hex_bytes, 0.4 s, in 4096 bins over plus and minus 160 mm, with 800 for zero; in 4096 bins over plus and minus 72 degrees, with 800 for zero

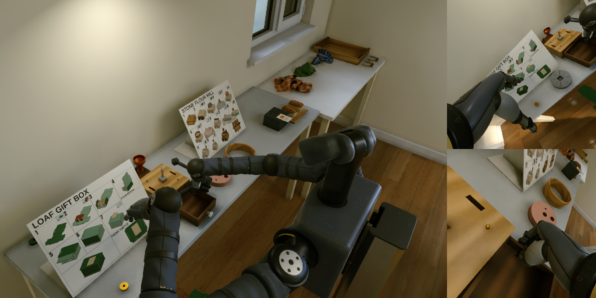R -48 1121 1134, -15 98 -12, 39 17 90, 0, tips 15 37 124, 21 53 125, 3 52 124, -12 50 121, -28 50 109. L -156 818 676, 1 100 0, 71 0 -71, 96, tips 15 12 123, 21 -106 124, 4 -106 125, -13 -107 122, -28 -104 102. Base. Camera 1954, 4 61 79, 100 -7 0

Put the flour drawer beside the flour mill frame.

8228478007F18148AAFFC800800800800800800800800800800800800800800800800800800800800800000800800800800800800800800800800800800800800800800800800
